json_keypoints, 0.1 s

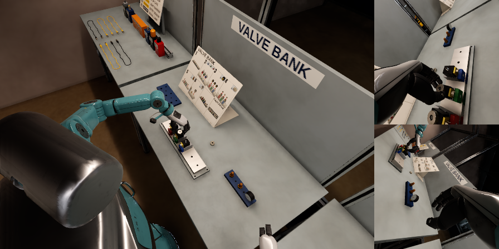R 481 -260 172, 50 18 -85, 45 78 44, 30, tips 15 24 125, 24 69 125, 6 69 125. L 459 333 107, -1 1 -100, -76 65 1, 18, tips 16 -29 124, 24 -63 125, 7 -63 125. Base. Camera 182 -229 977, 30 53 -79, 87 -49 0
{"right": {"points": [420.6, -281.9, 273.7, 469.6, -279.1, 161.3, 491.9, -240.3, 183.1], "thumb": [15.1, 24.2, 124.8], "index": [23.8, 69.1, 125.4], "middle": [6.4, 69.1, 125.3]}, "left": {"points": [459.3, 331.9, 226.7, 444.3, 345.4, 106.9, 473.2, 320.4, 106.5], "thumb": [16.0, -29.4, 124.0], "index": [23.7, -62.6, 125.2], "middle": [6.7, -62.7, 125.3]}, "base": [0.0, 0.0, 0.000]}

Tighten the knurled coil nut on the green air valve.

{"right": {"points": [420.6, -282.0, 273.7, 469.5, -279.4, 161.3, 492.0, -240.3, 183.2], "thumb": [14.7, 24.0, 124.4], "index": [23.5, 69.4, 125.6]}, "left": {"points": [459.8, 332.1, 226.7, 454.6, 343.2, 106.8, 463.5, 321.8, 106.7], "thumb": [16.1, -37.7, 121.7], "index": [22.6, -56.6, 123.3], "middle": [6.6, -57.5, 123.4]}, "base": [0.0, -0.1, 0.000]}
